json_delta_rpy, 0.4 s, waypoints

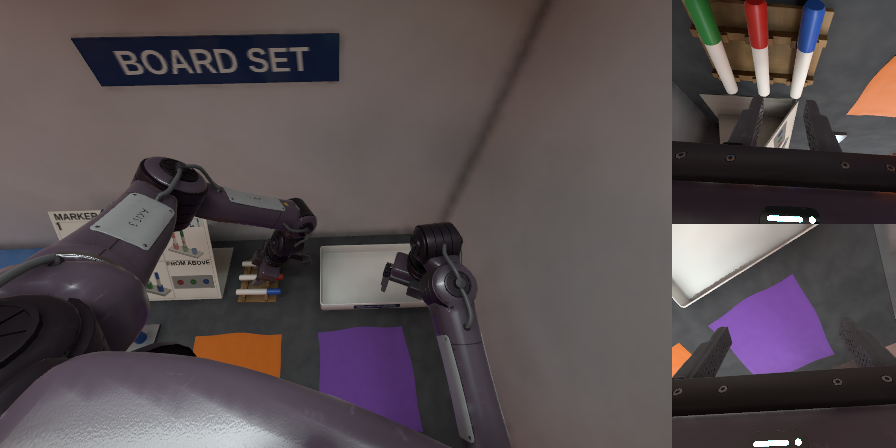R 443 -27 1041, 0 0 -100, 0 -100 0, 110. L 413 392 898, -19 50 -84, -93 -36 0, 40. Base. Camera 126 30 1650, 58 23 -79, 37 -93 0

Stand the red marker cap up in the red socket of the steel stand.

{"right": {"position": {"x": 0.4, "y": -0.2, "z": 0.0}}, "left": {"position": {"x": 25.6, "y": 23.7, "z": -64.0}, "rotation": {"roll": 0.4, "pitch": 0.5, "yaw": 1.0}}}
